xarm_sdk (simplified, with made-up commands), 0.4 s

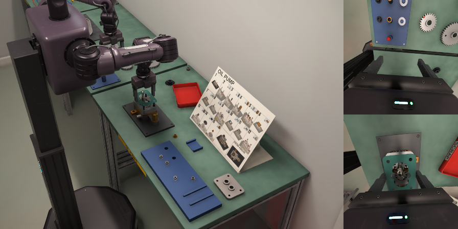R 393 23 94, 0 0 -100, 100 2 0, 83. L 371 355 171, 0 0 -100, 100 1 0, 98. Base. Camera -247 -1406 1256, 37 68 -63, 87 -49 0
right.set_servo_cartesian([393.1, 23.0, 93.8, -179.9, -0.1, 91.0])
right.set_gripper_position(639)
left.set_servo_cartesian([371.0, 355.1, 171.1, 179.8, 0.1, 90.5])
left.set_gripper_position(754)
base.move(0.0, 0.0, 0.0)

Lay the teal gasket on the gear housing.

right.set_servo_cartesian([393.7, 25.7, 91.1, -179.8, 0.0, 90.5])
right.set_gripper_position(566)
left.set_servo_cartesian([371.2, 355.0, 171.1, 179.8, -0.1, 90.5])
base.move(-0.2, 0.0, 0.0)
